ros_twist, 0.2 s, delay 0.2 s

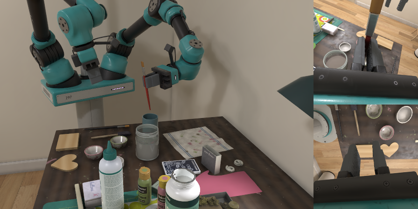R 661 -201 1018, 6 26 -96, 97 -25 -1, 25. L 733 -40 998, 0 -99 -15, -100 0 -1, 8. Camera 1478 -510 1258, -77 53 -37, 56 83 1

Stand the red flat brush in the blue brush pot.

right_twist: {linear: {x: 0.000, y: 0.000, z: 0.000}, angular: {x: 0.00, y: 0.00, z: 0.00}}
right_gripper: {position: 0.025}
left_twist: {linear: {x: 0.000, y: 0.000, z: -0.040}, angular: {x: 0.00, y: 0.00, z: 0.00}}
left_gripper: {position: 0.006}
